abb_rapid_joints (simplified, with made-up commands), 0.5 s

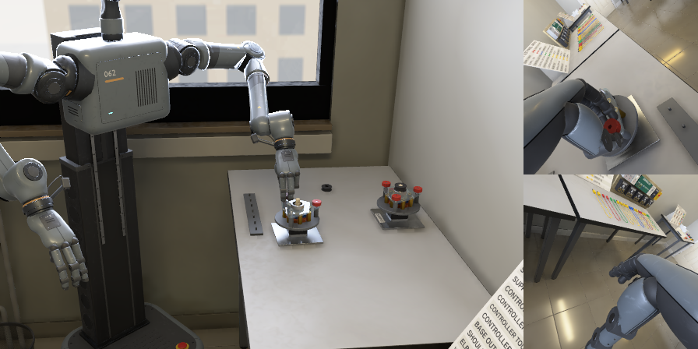R joints -11 116 -37 124 6 -14 103, 443 -405 158, 0 0 -100, 100 0 0, 96, tips 17 -13 122, 29 106 123, 6 107 125, -18 107 121. L joints -7 85 -27 127 52 -30 14, 456 303 113, 4 3 -100, -82 57 -1, 19, tips 17 -30 123, 25 -66 124, 6 -65 124, -14 -43 57. Torso joints 740. Base. Camera 1541 -894 883, -64 65 -40, 71 71 1
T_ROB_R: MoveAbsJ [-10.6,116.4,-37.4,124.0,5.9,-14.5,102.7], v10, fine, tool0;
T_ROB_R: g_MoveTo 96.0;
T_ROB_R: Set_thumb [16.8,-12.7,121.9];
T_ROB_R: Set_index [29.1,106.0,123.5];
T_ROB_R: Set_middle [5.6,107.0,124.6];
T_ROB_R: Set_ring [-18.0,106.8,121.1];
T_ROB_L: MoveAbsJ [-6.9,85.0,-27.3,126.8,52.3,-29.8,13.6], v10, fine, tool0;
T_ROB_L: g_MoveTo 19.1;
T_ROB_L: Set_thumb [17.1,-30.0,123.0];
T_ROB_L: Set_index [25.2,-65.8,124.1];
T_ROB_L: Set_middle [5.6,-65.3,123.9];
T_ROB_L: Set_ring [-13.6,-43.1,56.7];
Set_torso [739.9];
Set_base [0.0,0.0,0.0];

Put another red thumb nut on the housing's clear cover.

T_ROB_R: MoveAbsJ [-10.9,116.3,-37.2,124.1,6.2,-14.6,102.3], v10, fine, tool0;
T_ROB_R: Set_index [29.1,105.9,123.5];
T_ROB_L: MoveAbsJ [11.5,83.7,-32.3,113.7,107.7,-47.2,-60.4], v150, fine, tool0;
T_ROB_L: g_MoveTo 4.1;
T_ROB_L: Set_thumb [18.6,-40.9,120.2];
T_ROB_L: Set_index [24.8,-59.9,123.0];
T_ROB_L: Set_middle [5.6,-59.5,122.0];
T_ROB_L: Set_ring [-13.4,-42.8,57.0];
